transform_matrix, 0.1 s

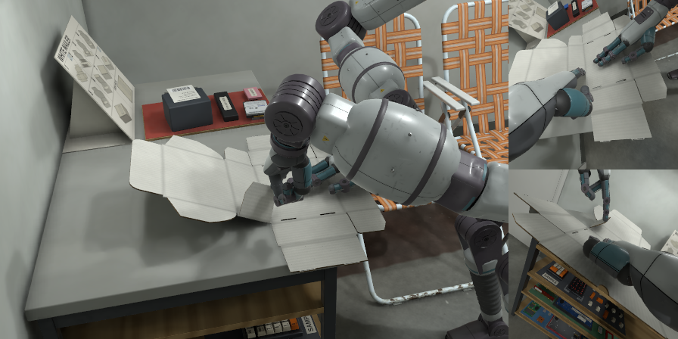R 563 4 751, 27 3 -96, 96 10 27, 56, tips 73 112 84, 38 184 111, 7 193 122. L 717 203 874, -9 28 -95, -22 93 30, 0, tips 36 -102 108, 42 -181 114, 8 -50 80. Base. Camera 956 1006 1470, -17 -85 -50, -97 23 -6
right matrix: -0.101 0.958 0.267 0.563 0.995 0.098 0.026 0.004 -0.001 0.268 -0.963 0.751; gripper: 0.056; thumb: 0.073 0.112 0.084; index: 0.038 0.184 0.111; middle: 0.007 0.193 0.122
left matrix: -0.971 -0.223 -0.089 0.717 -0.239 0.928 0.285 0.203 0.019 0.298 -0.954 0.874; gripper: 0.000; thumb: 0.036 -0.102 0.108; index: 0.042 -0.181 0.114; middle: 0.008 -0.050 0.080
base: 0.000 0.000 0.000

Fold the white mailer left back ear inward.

right matrix: -0.103 0.973 0.206 0.562 0.995 0.101 0.021 0.003 0.000 0.207 -0.978 0.742; gripper: 0.040; thumb: 0.075 0.112 0.084; index: 0.038 0.181 0.115; middle: 0.007 0.179 0.137
left matrix: -0.997 -0.066 -0.039 0.763 -0.069 0.994 0.080 0.251 0.033 0.083 -0.996 0.856; thumb: 0.036 -0.103 0.108; index: 0.031 -0.171 0.125
